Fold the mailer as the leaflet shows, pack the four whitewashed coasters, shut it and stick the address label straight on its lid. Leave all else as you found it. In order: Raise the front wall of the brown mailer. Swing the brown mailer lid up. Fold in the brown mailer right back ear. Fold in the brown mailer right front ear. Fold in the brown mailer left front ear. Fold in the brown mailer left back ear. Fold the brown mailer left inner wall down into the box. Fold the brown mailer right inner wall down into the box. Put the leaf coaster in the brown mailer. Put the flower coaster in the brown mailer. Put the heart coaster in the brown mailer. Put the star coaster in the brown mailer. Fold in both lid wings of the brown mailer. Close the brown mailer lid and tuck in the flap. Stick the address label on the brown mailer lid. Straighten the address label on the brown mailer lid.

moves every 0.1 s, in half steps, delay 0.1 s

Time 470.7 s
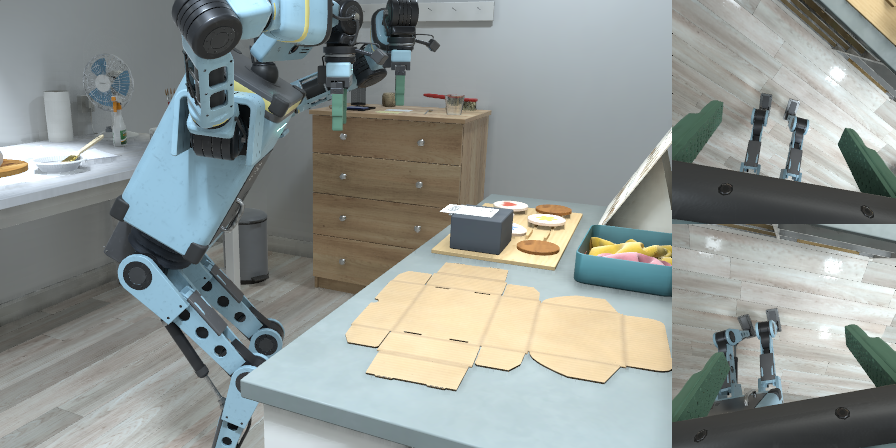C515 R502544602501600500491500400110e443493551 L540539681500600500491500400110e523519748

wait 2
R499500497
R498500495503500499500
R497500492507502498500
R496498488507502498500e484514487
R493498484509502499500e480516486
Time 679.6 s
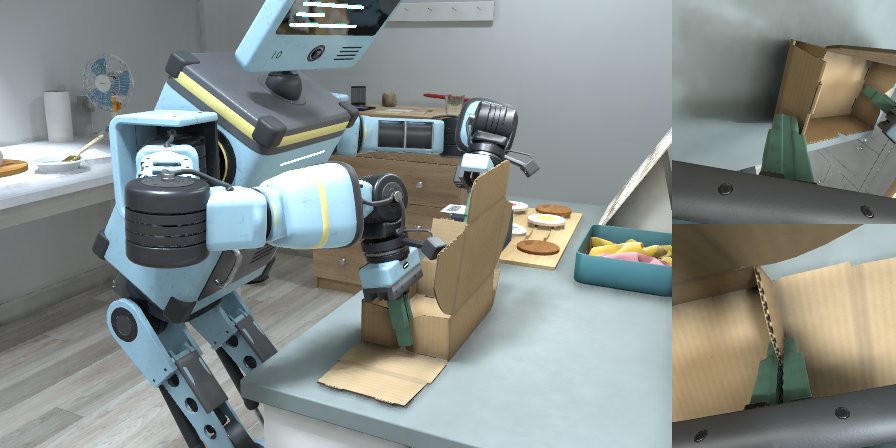C515 R526608475524596488452501412002e450551437 L557583537474585455458448426000e573555636

L484490468
L484492468
L486496471
L487498473
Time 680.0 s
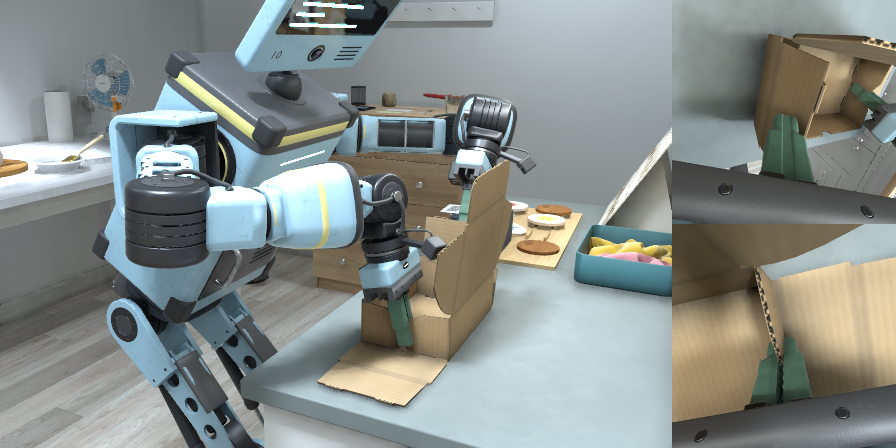C515 R526608475524596488452501412002e450551437 L554581530474585455457448426000e573554629

L491500484
hold
hold
L497500490499500502500
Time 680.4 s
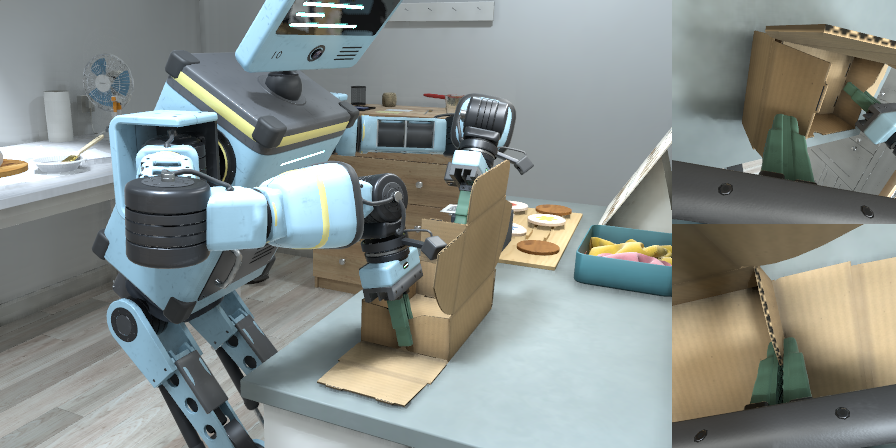C515 R526608475524596488452501412002e450551437 L552581527474585455458448426000e573553627

L492502482499500502514
L491506479500500500509
L492512482500500500512
L493518484
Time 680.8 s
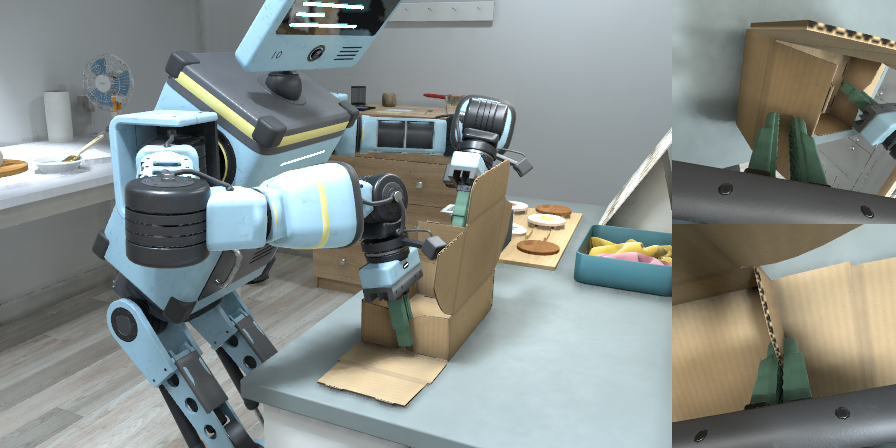C515 R526608475523596488452501412002e450551437 L550581524474585454458447426008e573554623

L491522484500500500520
L491524486
L492524486500500500512
L497528492503500499500
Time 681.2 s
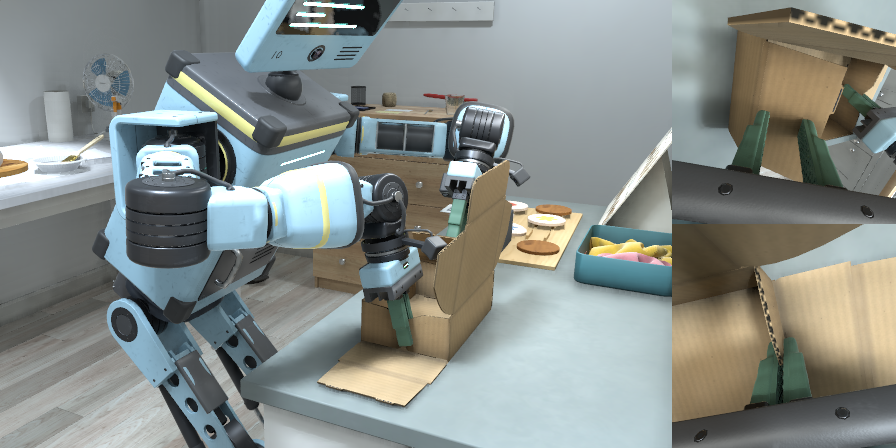C515 R526608475523596488452500412002e450551437 L549586521474585454458447426036e573556621

L498530493504500500511
L500532496505500498500
L501526498508500495505
L502526501511500494500e498488484
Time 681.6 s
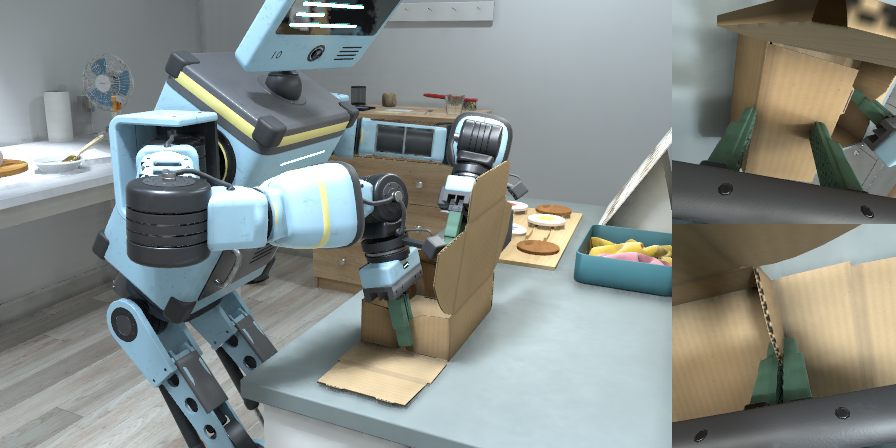C515 R526608475523596488452500412002e450551437 L548591520475586456457449425057e572558619

L503526499513500494500
L503522499514500492500
L500522500516500491496
L502520501519500490500
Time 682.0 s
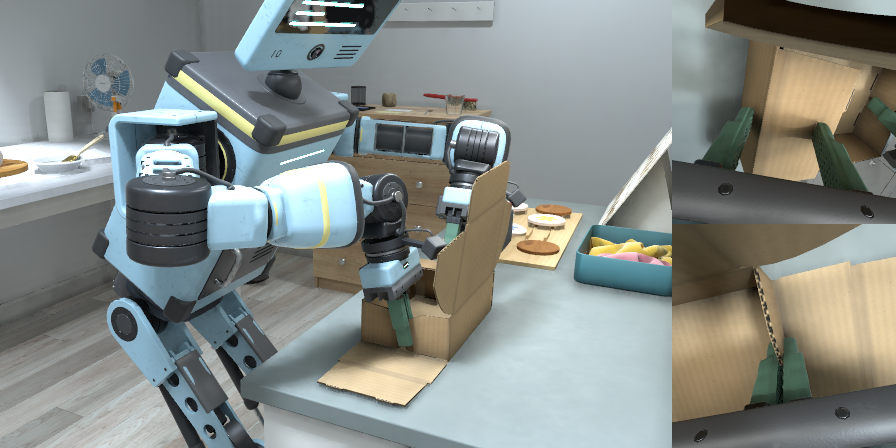C515 R526608475523596488452500412002e450551437 L548596520480591465455459421056e571555614

L502518501520500488495
L501518503520500488500
L503516503520500488500
hold
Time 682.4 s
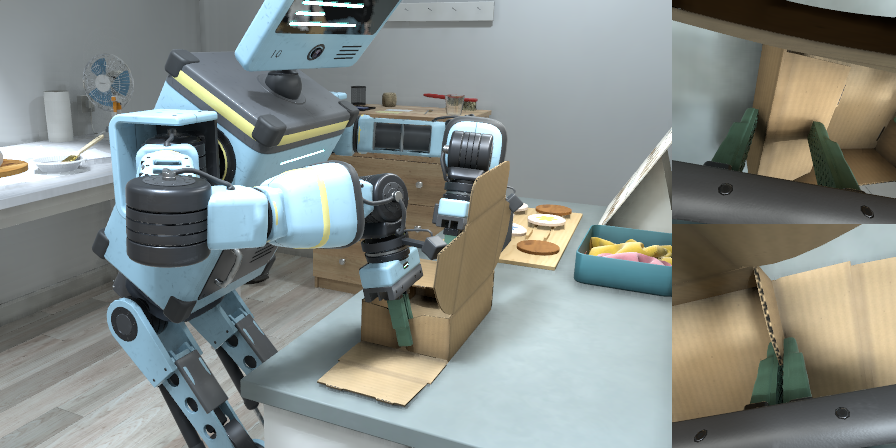C515 R526608475523596488452500412002e450551437 L549600521487597478452475416048e570552607

L503506499505500498500
hold
hold
L502510501508500497493
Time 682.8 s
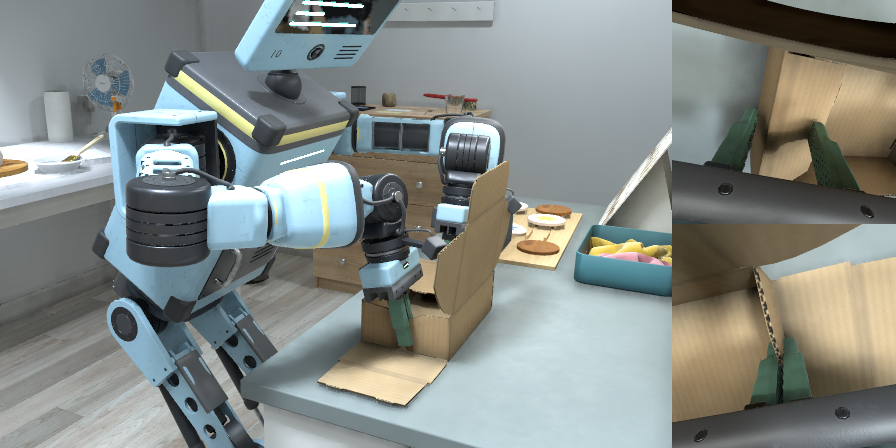C515 R526608475523596488452500412002e450551437 L549600521489598482452479415048e569551606

L504518501514502492485
L505520504517502489500
L503518503516500491490
L506516507514500492491
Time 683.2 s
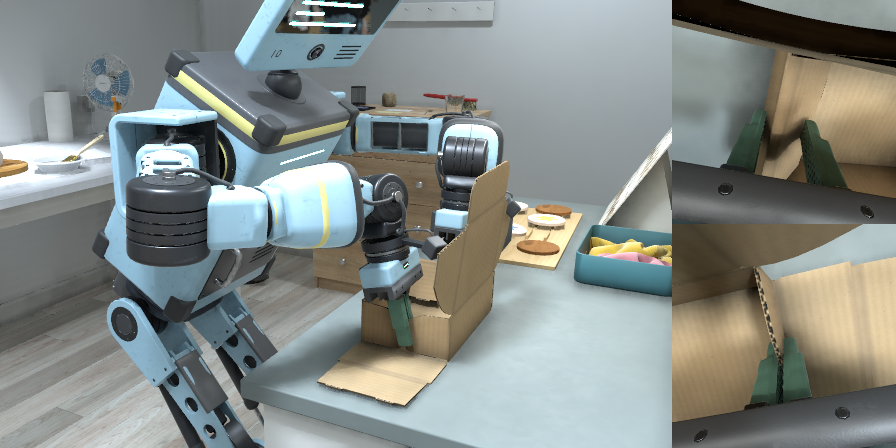C515 R526608475523596488452500412002e450551437 L550603522495600493450491414028e567550601

L505512504511500494493
L506512507508500495494
L504510506505500498488
L505512508
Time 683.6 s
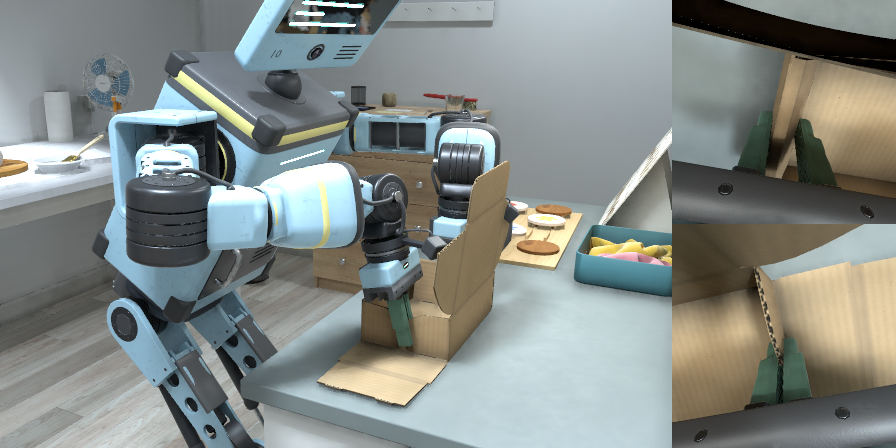C515 R526608475523596488452500412002e450551437 L550605522499600499450499413022e567549599

L505514508505500498490
L503514508505500498490
L504514506505500498490
L504514506506500496490
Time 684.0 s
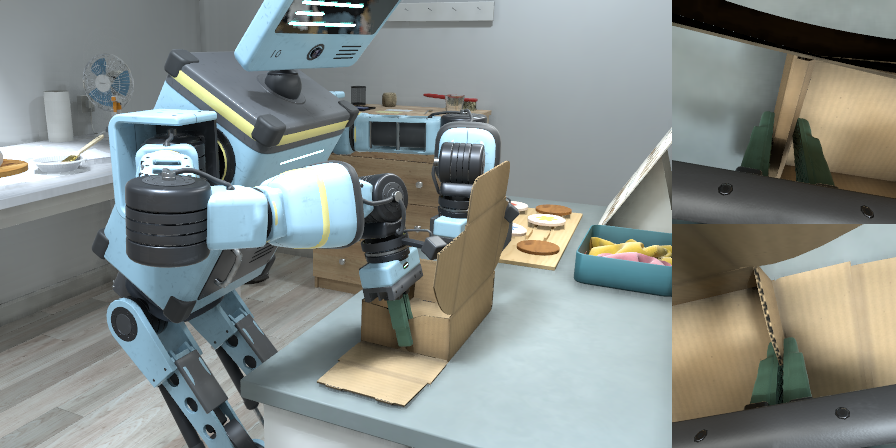C515 R526608475523596488452500412002e450551437 L550604523498600498450497413019e567549600

hold
hold
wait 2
L502512505
L501510503
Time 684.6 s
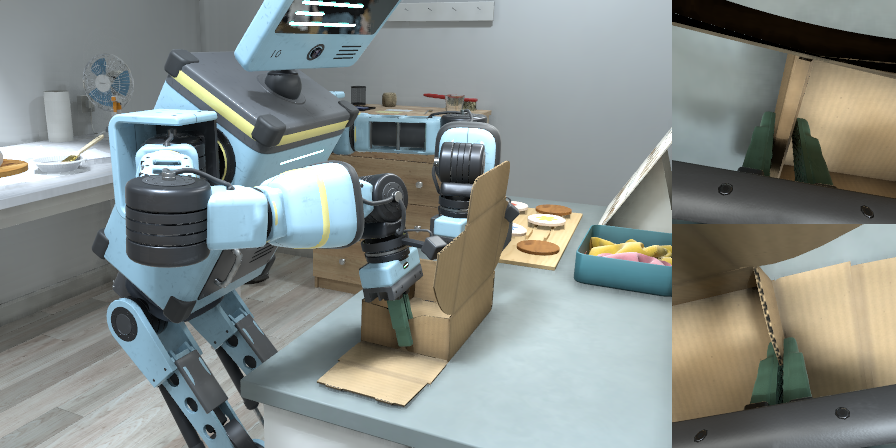C515 R526608475523596488452500412002e450551437 L550604523498600498451497413018e567549600

L501506503
L501502503
L502502501505502498500
L500502500504502500493
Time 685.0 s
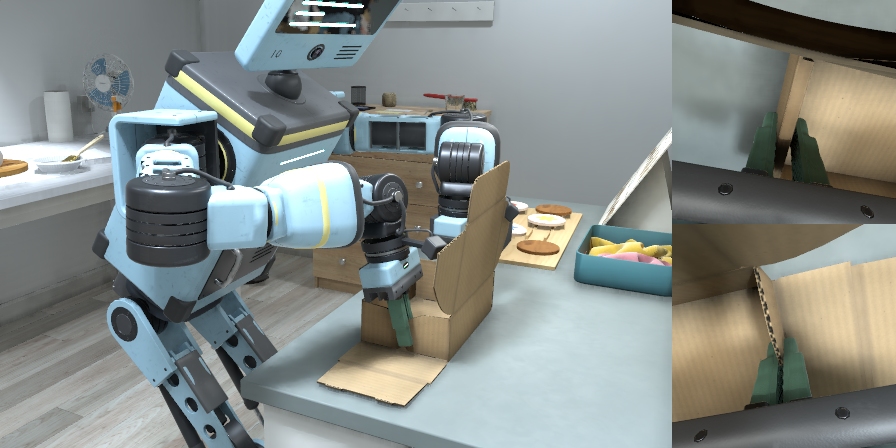C515 R526608475523596488452500412002e450551437 L550604523500600500451500413014e567549599

L498502499503500499493
L498502499503500499493
L497502497500502500500
hold
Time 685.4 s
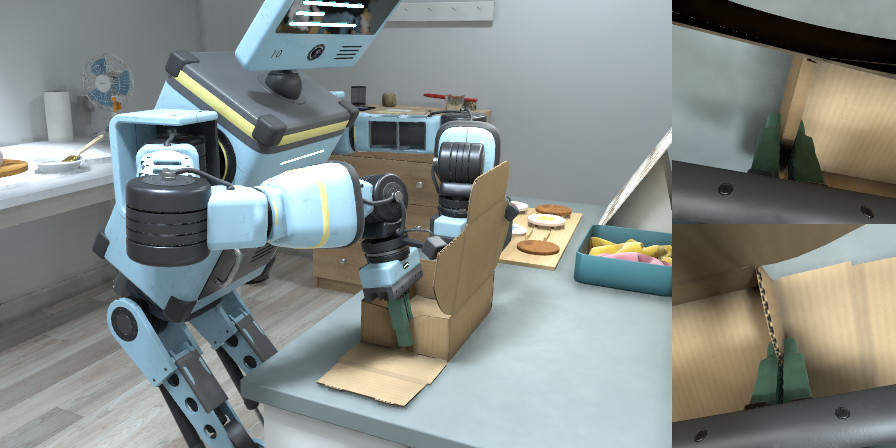C515 R526608475523596488452500412002e450551437 L551604524500600501451501413009e566548599

hold
L499504497
L499508497
L499510497
L499512497
L499514497
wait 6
L500512496
L500510496
L501508496
L501506496
hold
hold
hold
hold
hold
L501502498500500500500
hold
hold
hold
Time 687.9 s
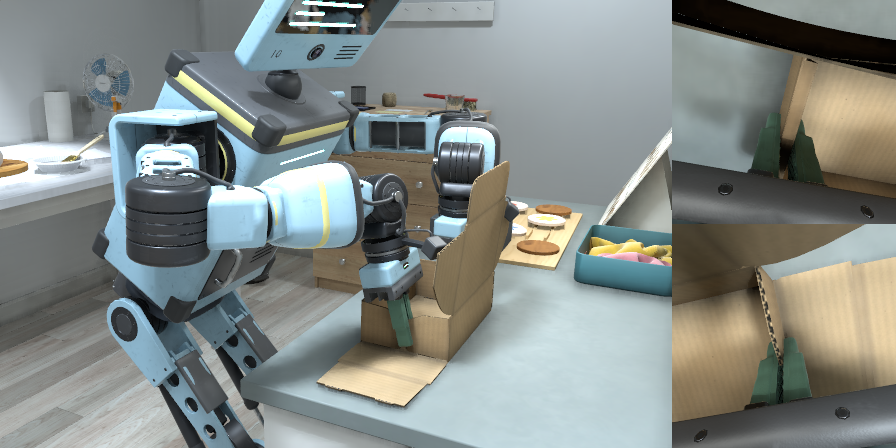C515 R526608475523596488452501412002e450551437 L551604524500600501451501413009e566548599

L501500498500500500500
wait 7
L501506498494502493500
L503510497487504484500
L504512495485502477500
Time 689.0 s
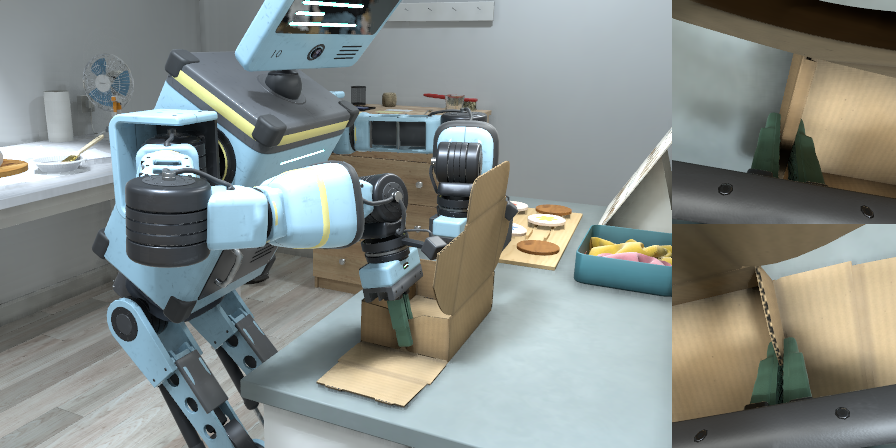C515 R526608475523596488452500412002e450551437 L551604523505600497450500413009e567548600

L504512495486502475508
L504514495484502475500
L504514495485502477500
L501512496492502488500
